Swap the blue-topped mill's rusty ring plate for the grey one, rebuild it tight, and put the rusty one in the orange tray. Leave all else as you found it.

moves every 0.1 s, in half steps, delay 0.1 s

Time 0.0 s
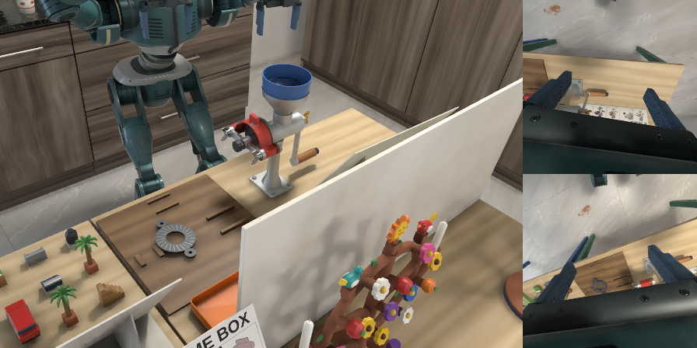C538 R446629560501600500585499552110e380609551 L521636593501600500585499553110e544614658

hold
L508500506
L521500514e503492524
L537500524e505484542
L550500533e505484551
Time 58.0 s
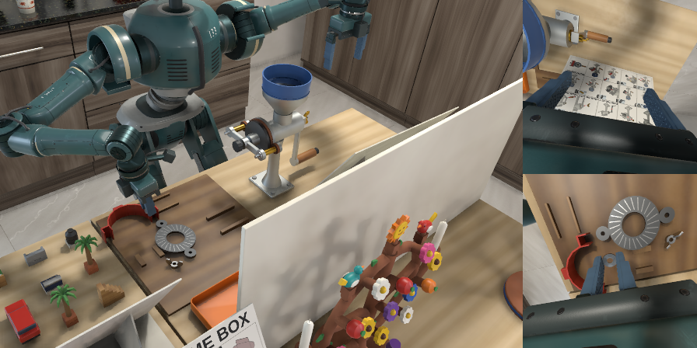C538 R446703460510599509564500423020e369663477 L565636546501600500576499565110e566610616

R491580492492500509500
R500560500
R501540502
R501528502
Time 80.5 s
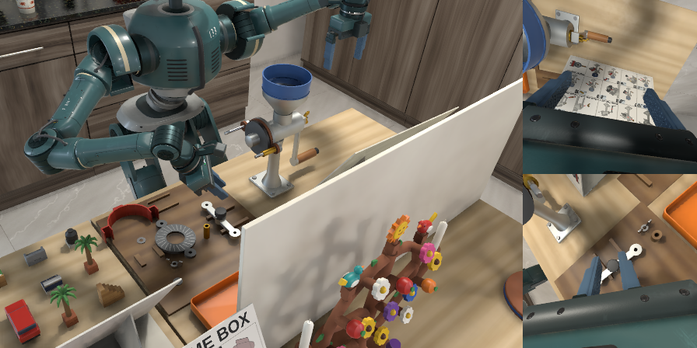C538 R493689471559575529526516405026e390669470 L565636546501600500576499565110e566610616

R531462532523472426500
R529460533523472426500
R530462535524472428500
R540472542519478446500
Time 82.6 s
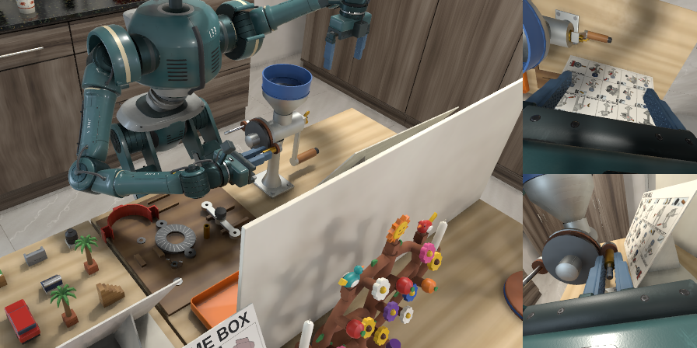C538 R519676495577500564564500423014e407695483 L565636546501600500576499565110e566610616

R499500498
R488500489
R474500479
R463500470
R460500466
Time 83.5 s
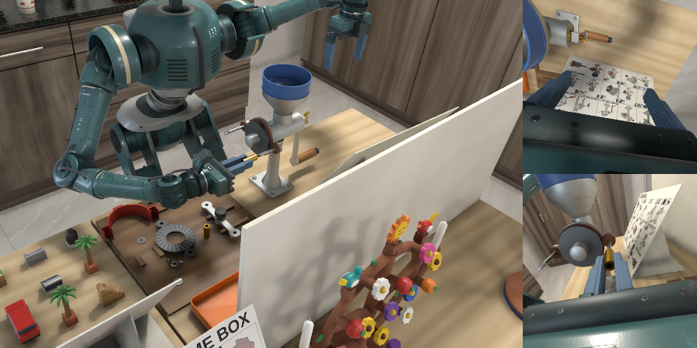C538 R505676484577501564564500423014e398693482 L565636546501600500576499565110e566610616

R455520437477500528500
R464536425460500548500
R467542416451500557500
R466544412450500560500
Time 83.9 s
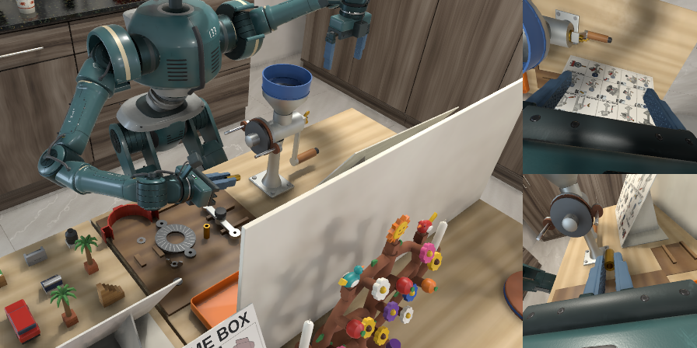C538 R496681469572534560564500423014e393682476 L565636546501600500576499565110e566610616

R464542413450500560500
R464538411450500560500
R462536411450500560500
R462534411450500560500
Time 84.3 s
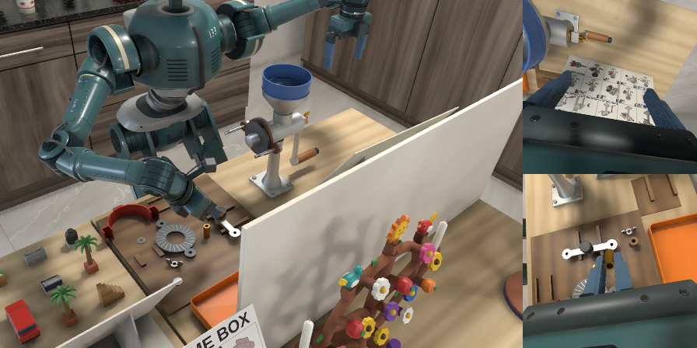C538 R488690449546580538564500423014e400667468 L565636546501600500576499565110e566610616

R461538409450500560500
R463544415453500557500
R475562441464498540500
R489582472481498521500
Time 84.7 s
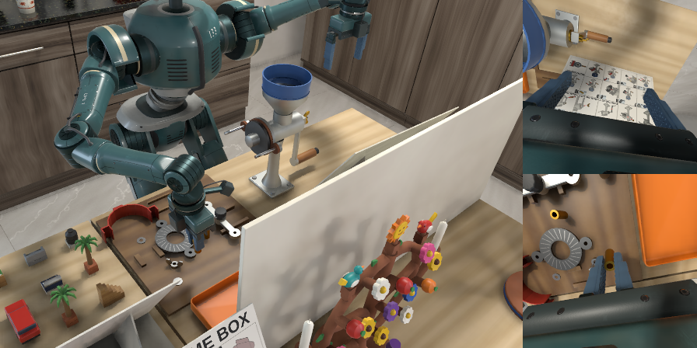C538 R479699430506600506564501423014e411658465 L565636546501600500576499565110e566610616

R497580490492498507500
R500560500
R501540502500500500500
R501530502
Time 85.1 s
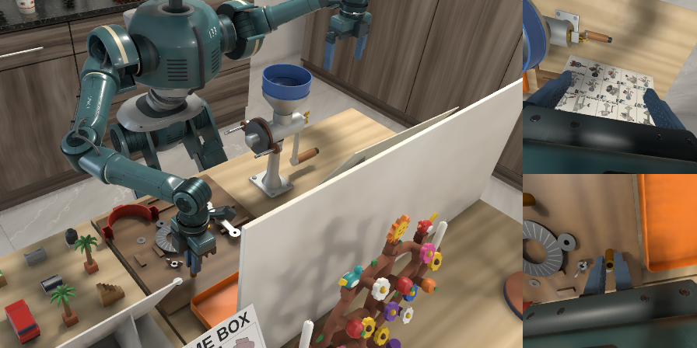C538 R478714428500600500564500423014e413662466 L565636546501600500576499565110e566610616

R501516502
hold
hold
R501508502502500499530
R501504502
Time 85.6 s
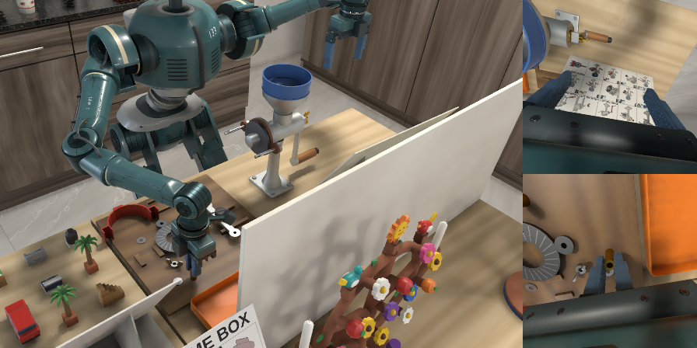C538 R478716428500600499564500423014e413664467 L565636546501600500576499565110e566610616

R501502502
R502490499
R502470499
R501450502
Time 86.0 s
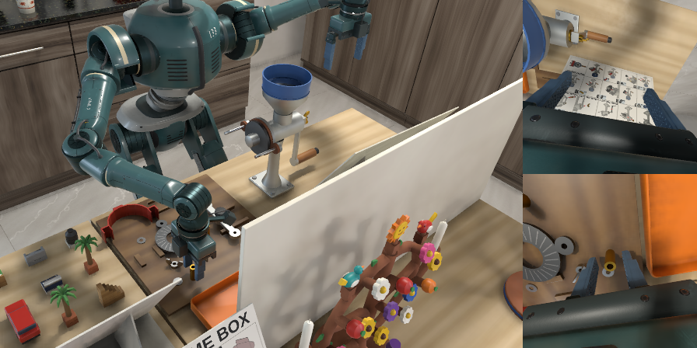C538 R478716428500600500564500423042e413663467 L565636546501600500576499565110e566610616

R502422512507508496500
R504404526517518493500
R508426552531534484500
R513458574545548477500
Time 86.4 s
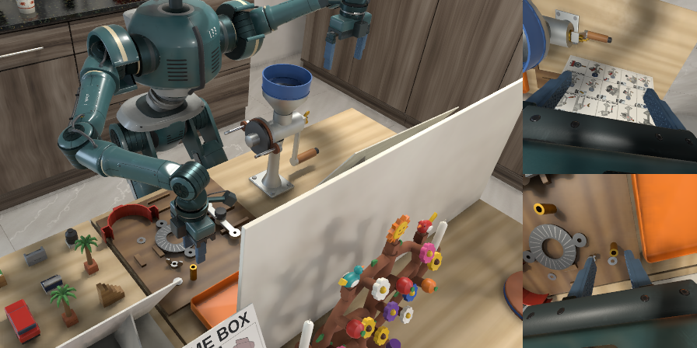C538 R479700431504600506559503419044e413658465 L565636546501600500576499565110e566610616

R512476580552552473500
R515478583555554474500
R518478584558552478500
R519476586560550479500
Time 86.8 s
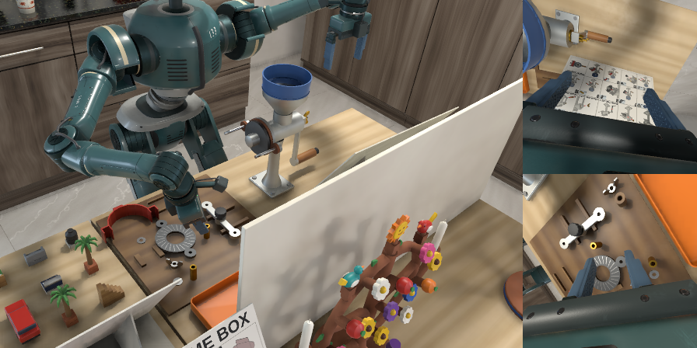C538 R482692448529589535528527408044e403663466 L565636546501600500576499565110e566610616

R519474586564546482500
R519470588569540487500
R521470588574534489500
R520470586577532491500
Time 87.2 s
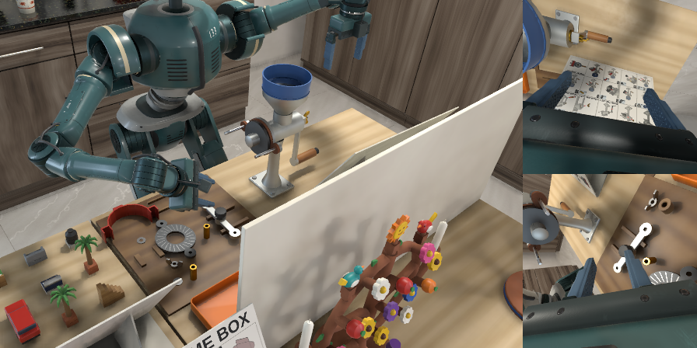C538 R486686467555561557505566425044e391671471 L565636546501600500576499565110e566610616

R520470584575528491500
R519470582575524491500
R529472581567520494500
R538476576555516493500
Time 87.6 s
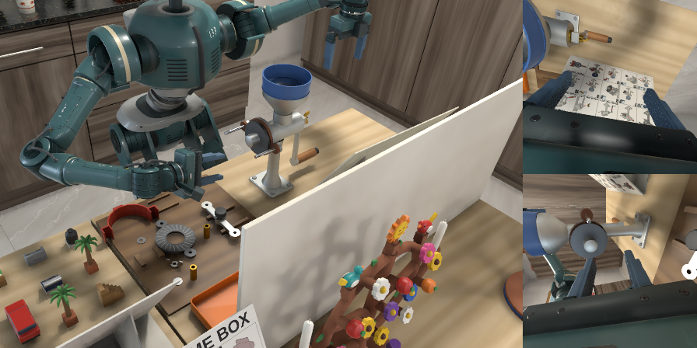C538 R491679485572520567498596473044e382680478 L565636546501600500576499565110e566610616

R546486565534510496500
R550494552
R551498543502500499500
R548500540
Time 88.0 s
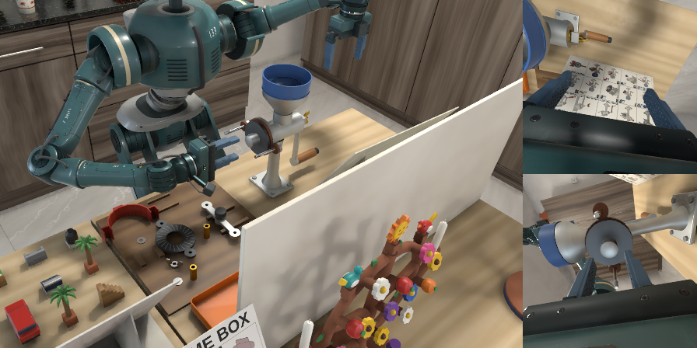C538 R500676500577500564500600500044e385687481 L565636546501600500576499565110e566610616

R542500535
R534500527
R517500516
hold
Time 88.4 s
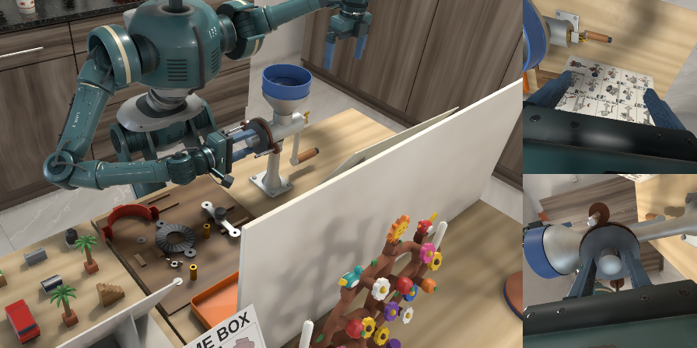C538 R510676508577500564499600500044e393690481 L565636546501600500576499565110e566610616

hold
hold
R500502500500500500460
R500502500500500500460
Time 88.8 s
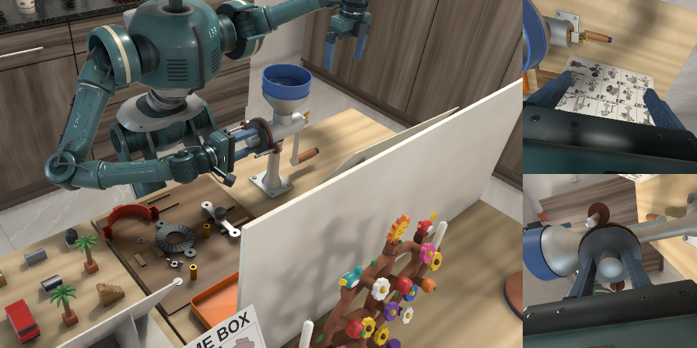C538 R510676508577500564499600500044e394690480 L565636546501600500576499565110e566610616

R500500500500500500460
R500500500500500500466
R500500500
hold
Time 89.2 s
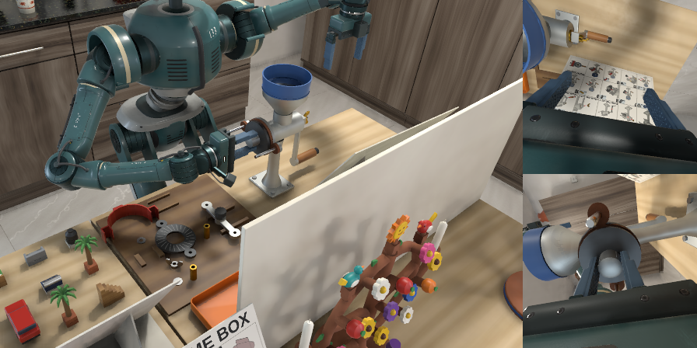C538 R510676508577500564499600500033e394690481 L565636546501600500576499565110e566610616

R492500494
R478500482
R465500469
R460500464
R455500462
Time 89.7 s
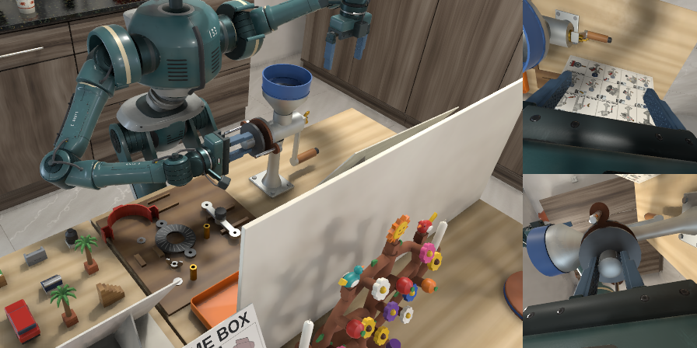C538 R506676504577500564499600500033e390689481 L565636546501600500576499565110e566610616

R450498455498500501500
R461512443486500515500
R481530426468500539500
R498540413454500554500
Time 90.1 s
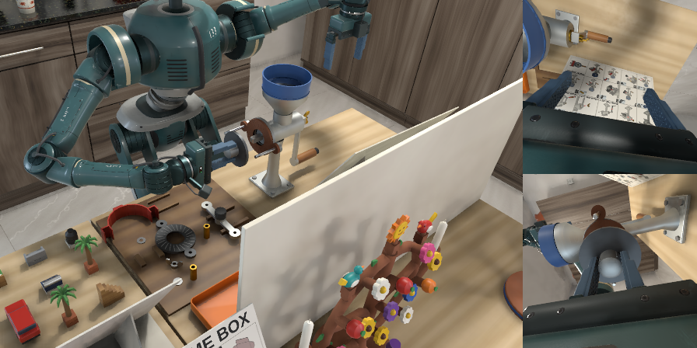C538 R496678494577508564494600495033e382683480 L565636546501600500576499565110e566610616

R501544410451500557500
R500544406450502560500
R498540406451502559500
R495538403450500560500
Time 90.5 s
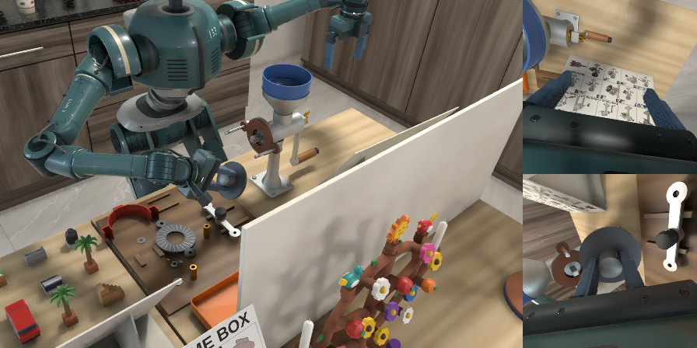C538 R495688475561560551454580461033e391669470 L565636546501600501576499565110e566610616

R495536405449500558500
R494538408451500557500
R494542408451500557500
R495554424460500546500
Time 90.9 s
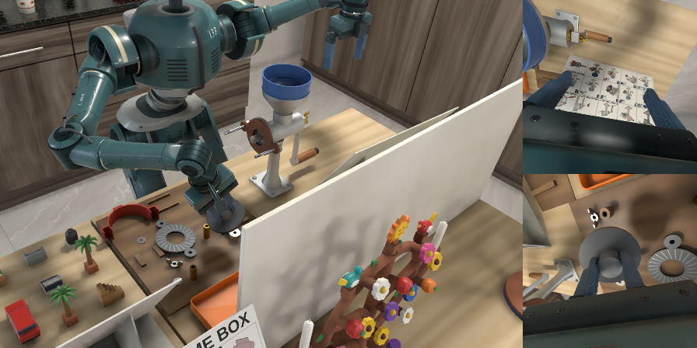C538 R494697453524595521427532440033e410658465 L565636546501600500576499565110e566610616

R497574457475498529500
R497582484490498514500
R499568498
R501546502
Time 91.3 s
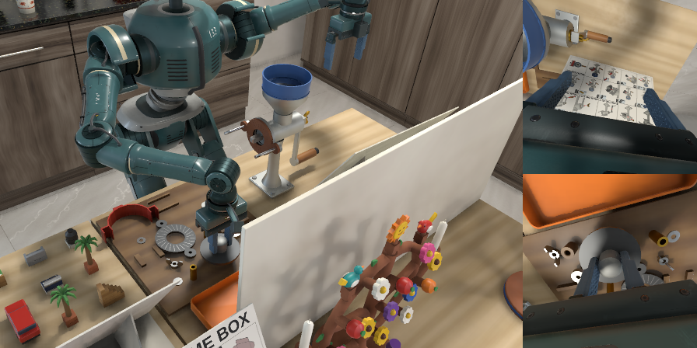C538 R493711442500600500423500436033e422658466 L565636546501600501576499565110e566610616

R501530504
R501516504
R501508502
hold
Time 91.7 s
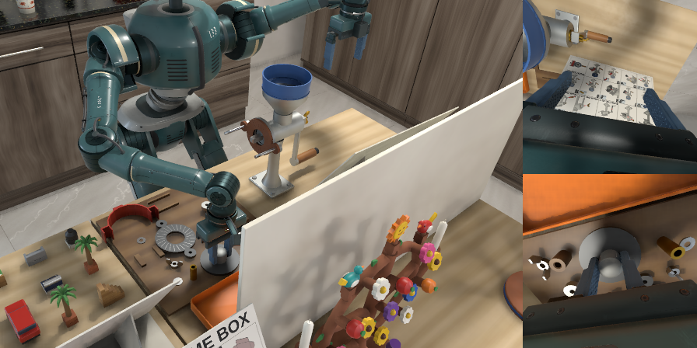C538 R493719442500600500423500436033e422662467 L565636546501600500576499565110e566610616

hold
R501502502500500500540
R501500502500500500540
R500496500500500500540
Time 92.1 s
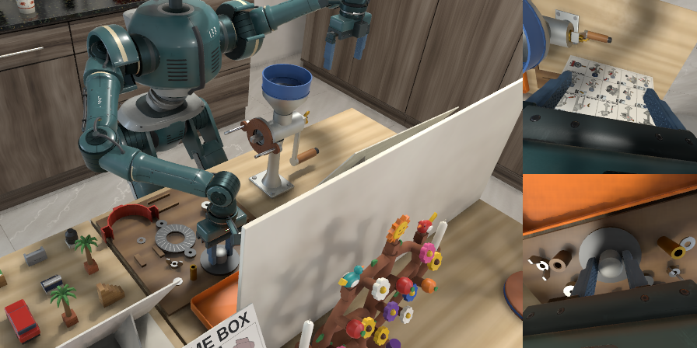C538 R493719442500600500423499436043e422662467 L565636546501600500576499565110e566610616

R500490500502500499540
R500474500502500499540
R501452502499500498540
R501422510504500492536
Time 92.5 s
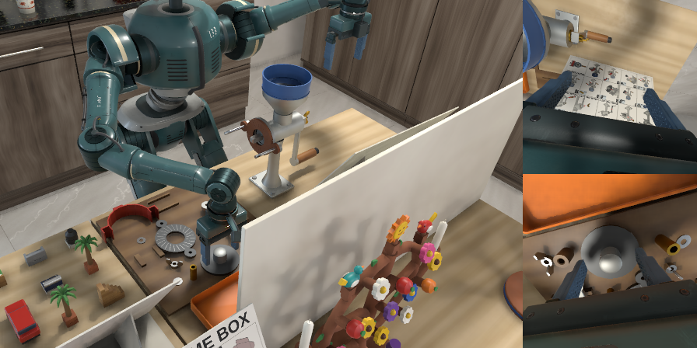C538 R493715442500600500423500436079e422661467 L565636546501600500576499565110e566610616

R501406523514500485500
R501422550529500466500
R502444579543500449500
R501458590549500443500
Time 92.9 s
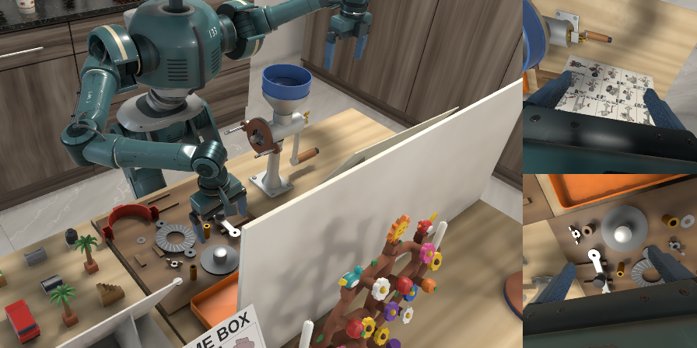C538 R493697451519597515426525438110e415656465 L565636546501600500576499565110e566610616

R503460591550500440500
R503462591552500440500
R499460590552500440500
R496456589552498440500
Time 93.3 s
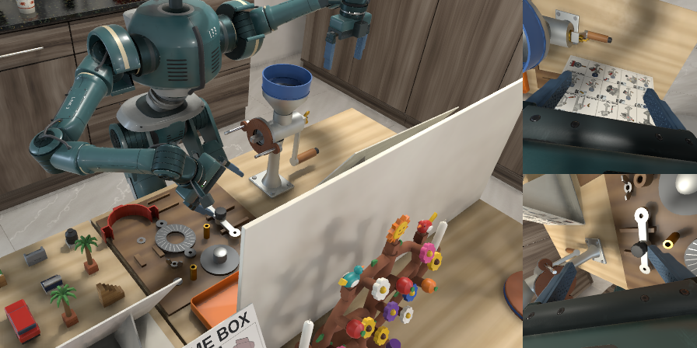C538 R494688471557567547449575457110e395666468 L565636546501600500576499565110e566610616

R498454587550498440500
R502456587549500443500
R510460585545500448500
R524472570530502463500
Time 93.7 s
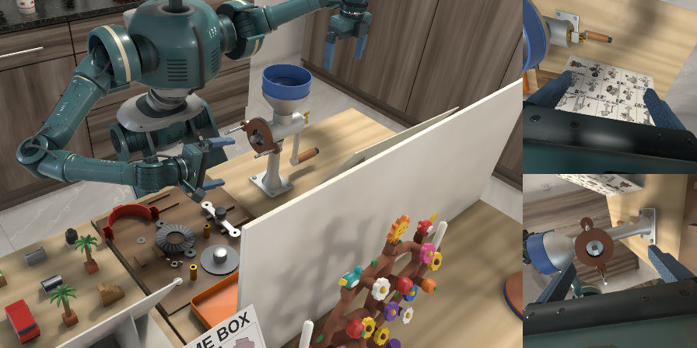C538 R494679490576516563488599489110e381677477 L565636546501600500576499565110e566610616

R540488555516502483500
R548496548506500494500
R549500543
R549500541
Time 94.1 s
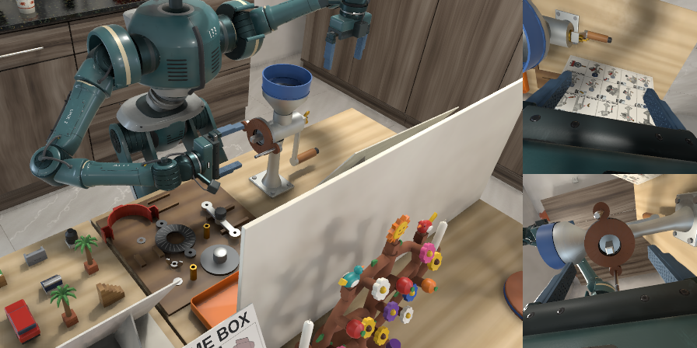C538 R503676502577500564500600500110e386687481 L565636546501600500576499565110e566610616

R548500540
R542500535
R531500526
R517500514
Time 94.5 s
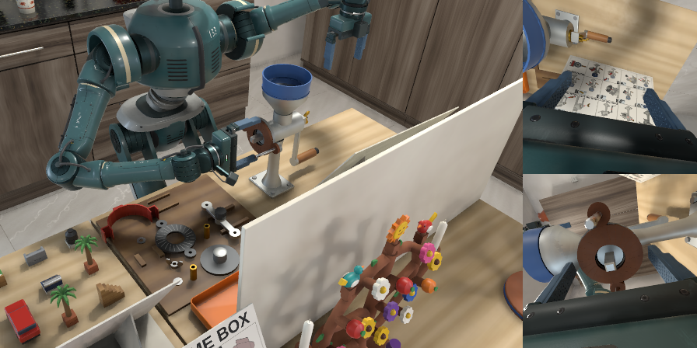C538 R512676510577500564500600500110e395689480 L565636546501600500576499565110e566610616

R505500503
hold
hold
R499502503
R497502503
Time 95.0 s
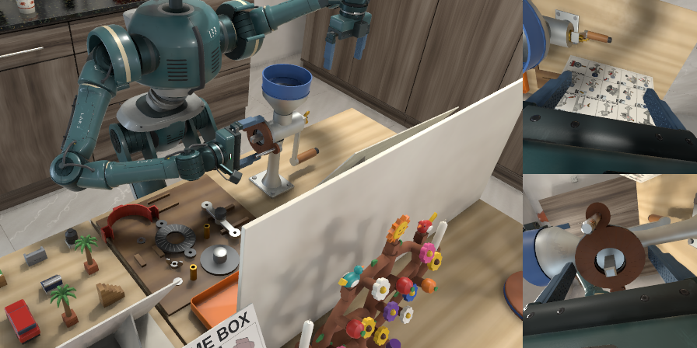C538 R514676511577500564500600500110e397690480 L565636546501600500576499565110e566610616

hold
hold
hold
R500500500500500500492
hold
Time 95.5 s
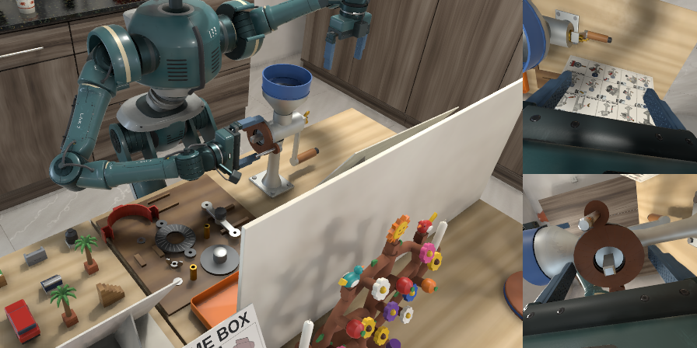C538 R513676511577500564500600500110e397690480 L565636546501600500576499565110e566610616

R500500500500500500492
R500500500500500500492
R500502500500500500492
hold
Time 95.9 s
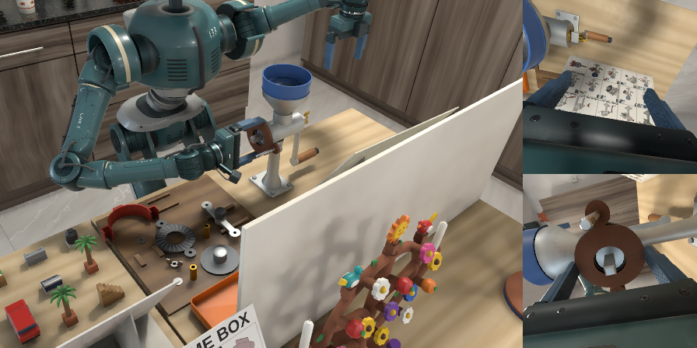C538 R513676511577500564500600500099e397690480 L565636546501600500576499565110e566610616

R492502494500500500492
R478502482
R464502471
R458502467
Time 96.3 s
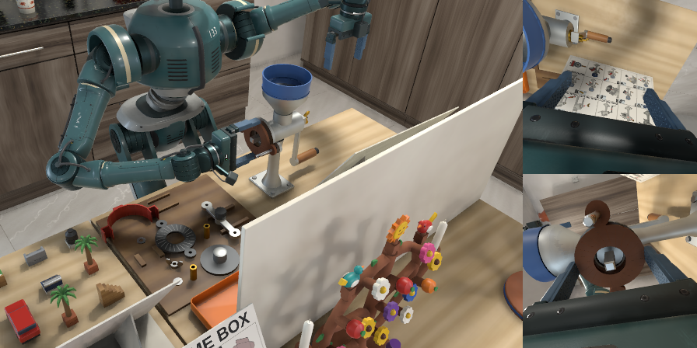C538 R510676509577500564500600500098e395690480 L565636546501600500576499565110e566610616

R456502466
R453502464
R450502461
R447504458499498503500
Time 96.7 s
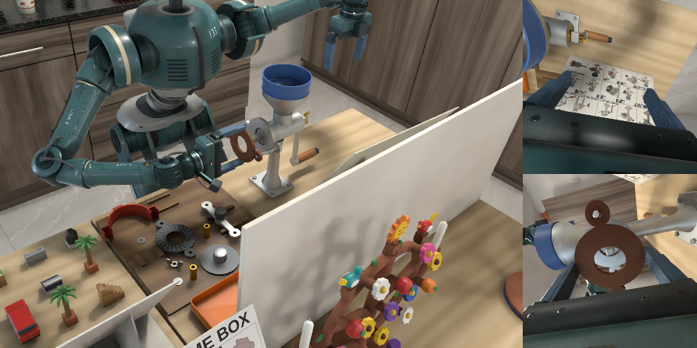C538 R501676501577500563500600500098e386687481 L565636546501600500576499565110e566610616

R442514468488498516500
R438528482470500537500
R435542493455500552500
R434546497449498558500
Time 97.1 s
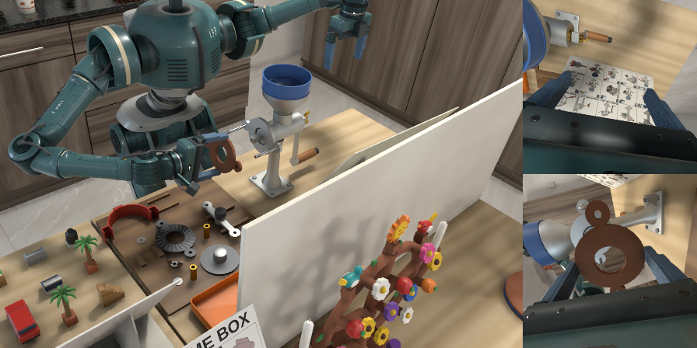C538 R488681495574525562480597484098e375677480 L565636546501600500576499565110e566610616

R434546497449498558500
R433544494451500559500
R431544492451502559500
R431540492451502557500
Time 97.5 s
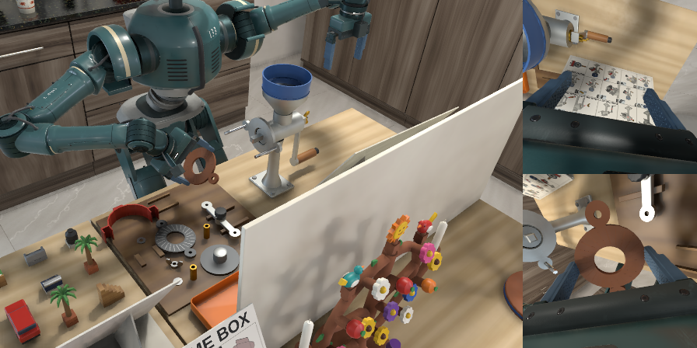C538 R473692495551575543442566452098e370662476 L565636546501600500576499565110e566610616

R429540493450500560500
R431540492451500559500
R441552493459500549500
R463572497474500531500
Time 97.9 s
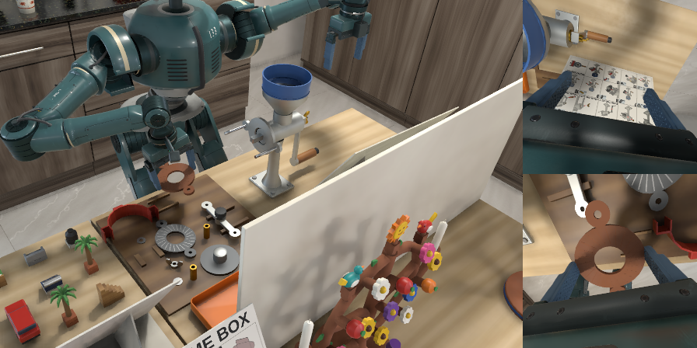C538 R458702493511599509424514437098e378661472 L565636546501600501576499565110e566610616

R482578502488498516500
R492566502
R499544503
R501528502
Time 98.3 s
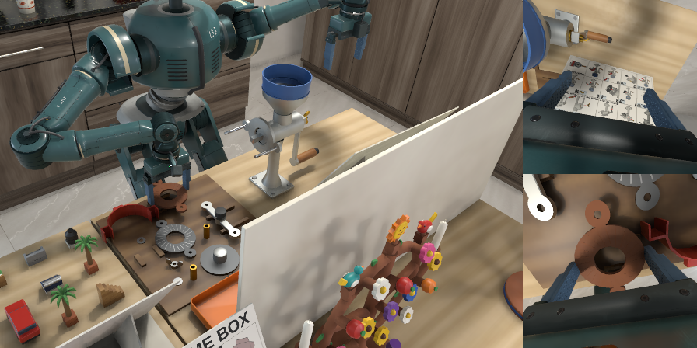C538 R454717493500600500423500436098e381667472 L565636546501600500576499565110e566610616

R501516502
hold
hold
R501502502500500500514
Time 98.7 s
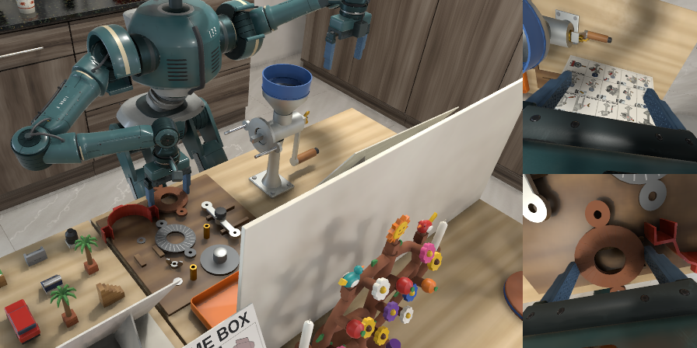C538 R454720493500600500423500436098e381668473 L565636546501600500576499565110e566610616

hold
hold
R498500501
R498496501
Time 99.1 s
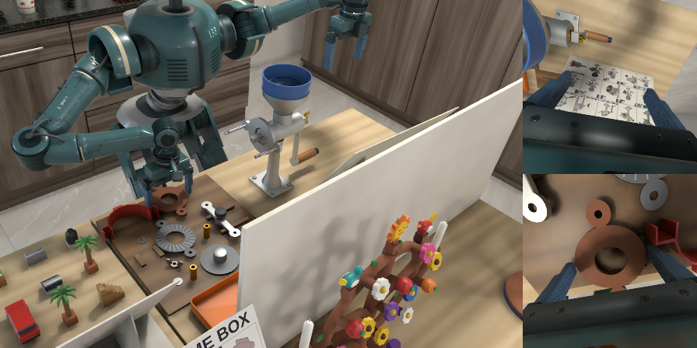C538 R454720493500600500423500436110e381668473 L565636546501600500576499565110e566610616

R500478500
R501456497
R504428486
R507414469499500503500
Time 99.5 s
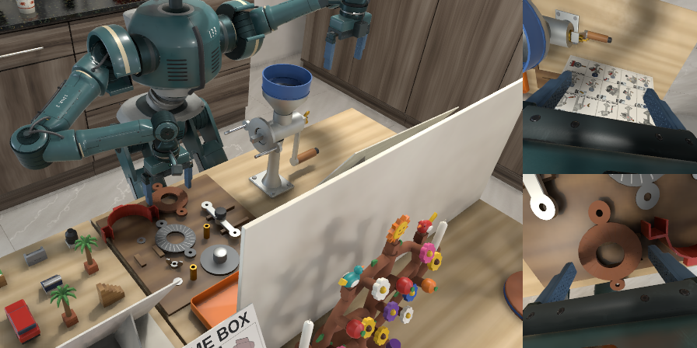C538 R454714493500600500423500436110e382667472 L565636546501600500576499565110e566610616

R517440434497498505500
R528476403496498508500
R531498390496498508500
R530508388494496506500e534492489
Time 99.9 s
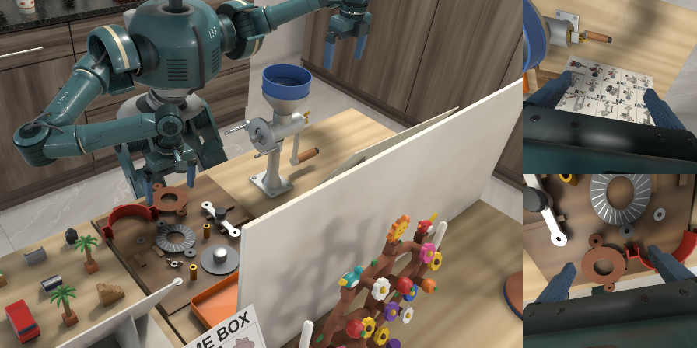C538 R459703476497600498424496435110e386662469 L565636546501600500576499565110e566610616

R525532406494496506500
R518552429
R509554462
R504544486498498501500
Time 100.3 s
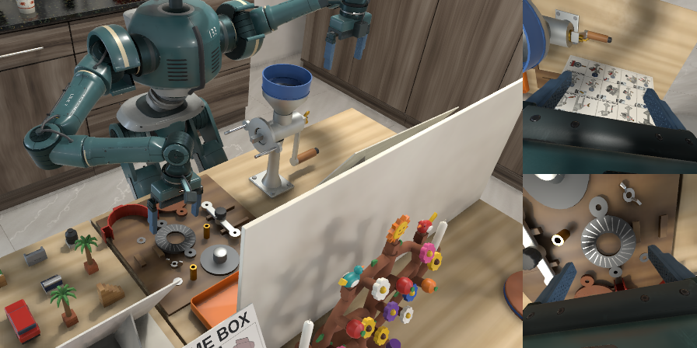C538 R463710458493600495425492434110e392663468 L565636546501600500576499565110e566610616

R501528497
R500510500498500501500
hold
hold
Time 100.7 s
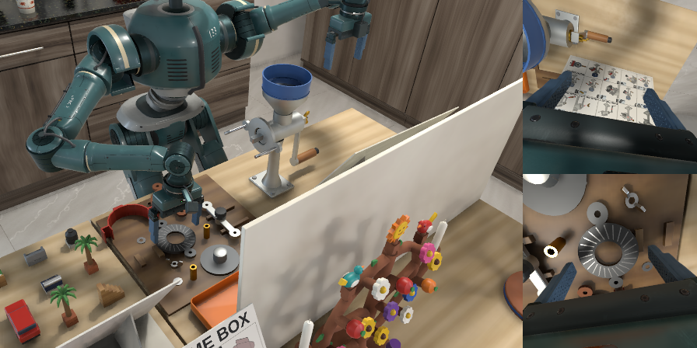C538 R463714457493600494426491433110e393665468 L565636546501600500576499565110e566610616

R500514500
R501526502497502499500
R499530503
R498524501
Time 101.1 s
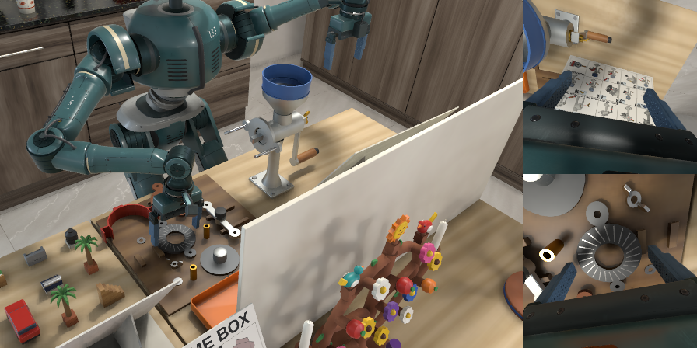C538 R464718457493600493425490434110e392666469 L565636546501600500576499565110e566610616

R498516501
hold
hold
hold
R500500500500500500492
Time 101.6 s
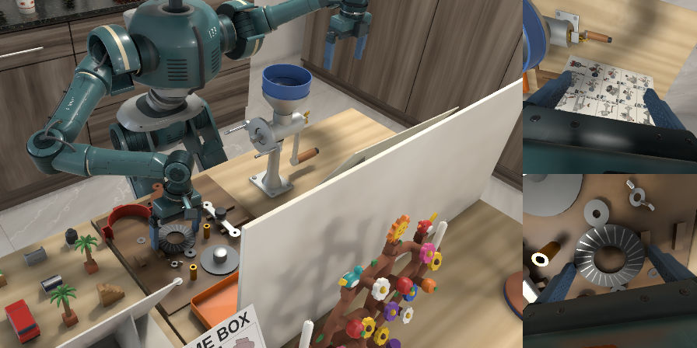C538 R463721458493600493425490434110e392667469 L565636546501600500576499565110e566610616

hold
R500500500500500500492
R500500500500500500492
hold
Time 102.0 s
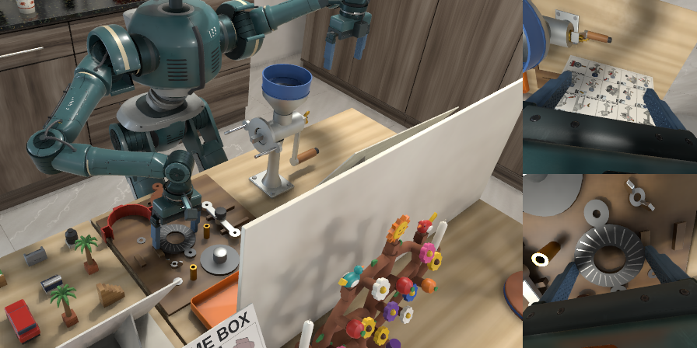C538 R463721458493600493425490434099e392667469 L565636546501600500576499565110e566610616

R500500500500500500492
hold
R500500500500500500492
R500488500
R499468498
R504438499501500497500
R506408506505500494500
